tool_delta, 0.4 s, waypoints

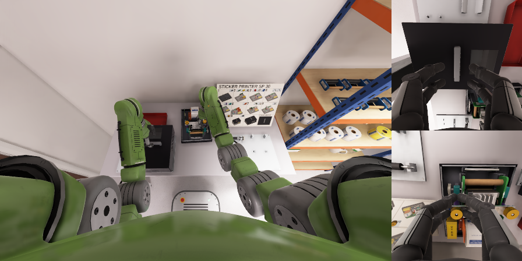R 60 710 459, 0 100 0, -100 0 -9, 0, tips 18 -5 148, 18 8 148, -18 18 146, -18 -20 147. L -252 640 314, 0 100 0, 0 0 100, 46, tips 18 31 147, 18 -31 146, -18 -31 147, -18 31 146. Base. Head 0 60. Camera 821, 0 87 50, 100 0 0

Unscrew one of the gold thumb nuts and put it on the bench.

R500495501500500470500t500518490i500478486m500476490r500524490 L500500500500500500501t500500500i500499500m500499500r500500500 B500500500
